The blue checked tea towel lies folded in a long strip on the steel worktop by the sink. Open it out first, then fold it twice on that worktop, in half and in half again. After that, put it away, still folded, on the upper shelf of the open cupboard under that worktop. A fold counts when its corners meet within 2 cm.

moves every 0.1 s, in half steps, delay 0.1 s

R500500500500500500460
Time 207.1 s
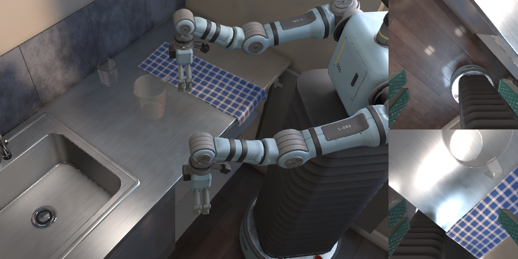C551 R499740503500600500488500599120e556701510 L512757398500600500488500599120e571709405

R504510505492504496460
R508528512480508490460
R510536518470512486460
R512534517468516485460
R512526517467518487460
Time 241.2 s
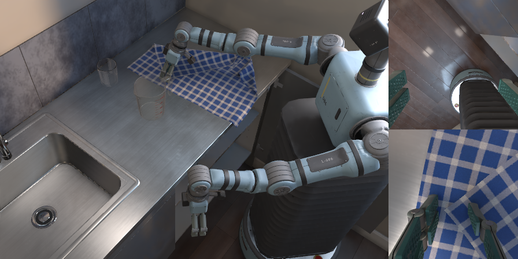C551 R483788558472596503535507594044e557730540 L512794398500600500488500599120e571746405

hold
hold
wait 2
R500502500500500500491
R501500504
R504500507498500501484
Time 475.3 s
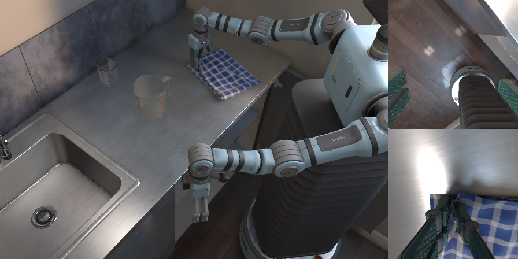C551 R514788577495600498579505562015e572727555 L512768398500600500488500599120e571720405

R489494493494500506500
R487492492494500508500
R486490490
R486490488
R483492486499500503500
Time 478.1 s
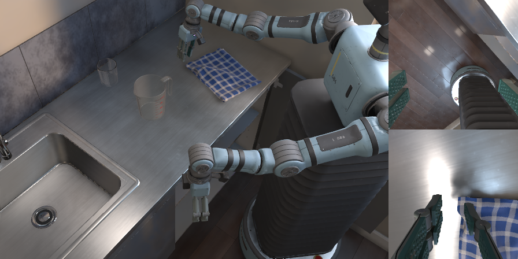C551 R502774574487599501579510561032e566719551 L512768398500600500488500599120e571720405

R502508485497528499540
R502512480497536497540
R502512480497538497532
R502512480497538497500
R503510482497536497500
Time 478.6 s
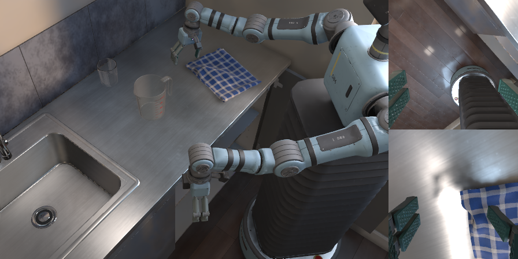C551 R502777570488599502591510540101e566722549 L512768398500600500488500599120e571720405

R502510480497536497500
R504510480497536497500
R504512480497536497500
R502512480497536497500
R502510480497536497500
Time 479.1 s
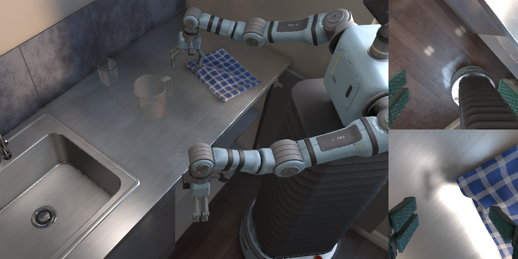C551 R503780565492600503599507507100e565723546 L512768398500600500488500599120e571720405

R502510480497536499500
R503510482497536499500
R503510482497536497500
R503510482497536497500
R502510480497536497500
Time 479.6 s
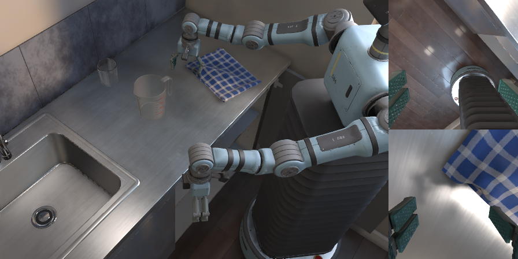C551 R504783560496600502596505473100e564724543 L512768398500600500488500599120e571720405

R502512480497536497500
R502510480497534497500
R502510480497536497500
R503508482497532499500
R503506489497520499500
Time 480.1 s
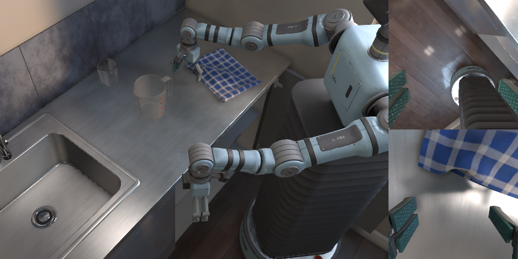C551 R504786555499600501582501443100e562723540 L512768398500600500488500599120e571720405

hold
hold
R500498500501500502500
hold
R500500500500500500500
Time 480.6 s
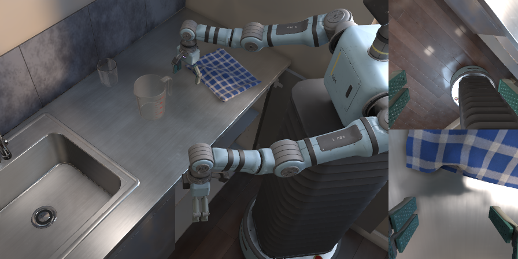C551 R504786554500600500577500436100e563724539 L512768398500600500488500599120e571720405

R500500500
hold
R501498502500502500500
R498486515499514504500
R495472531497526511500
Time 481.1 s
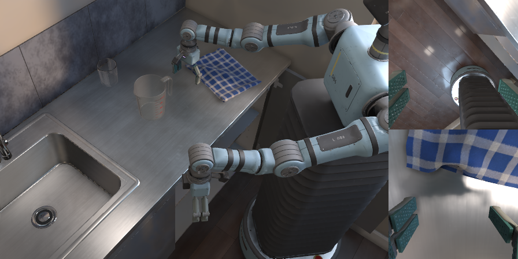C551 R504786554500600500576500435100e563723539 L512768398500600500488500599120e571720405

R492472540496532514500
R492478542496534514500
R492486542498534513500
R492488540498534513500
R492494540498534513500
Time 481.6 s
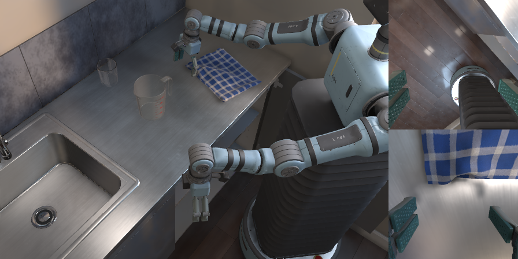C551 R502780564488599499555506417100e567726547 L512768398500600500488500599120e571720405

R492496540498536513500
R492500540498534513500
R492502542498534515500
R492508542498534515500
R492512540498534513500
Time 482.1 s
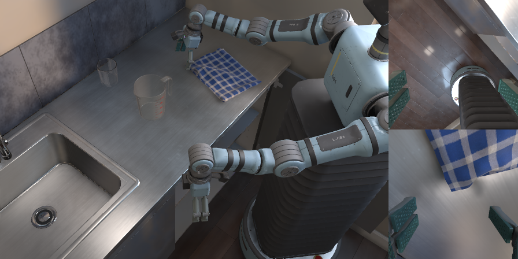C551 R500780574477597502525508404100e570726552 L512768398500600500488500599120e571720405

R494516540498534513500
R492518540498534515500
R492526542500534515500
R493532538500532513500
R495520525501520508500
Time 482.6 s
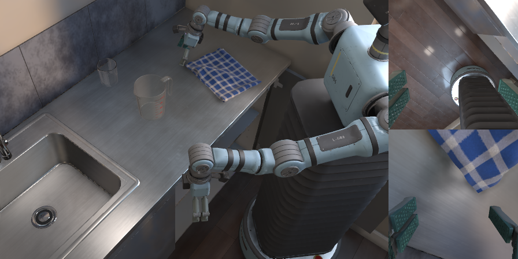C551 R498785585467594509493507400100e572726555 L512768398500600500488500599120e571720405

R497508509
hold
hold
R502492499506484498500
R504484499509470495500
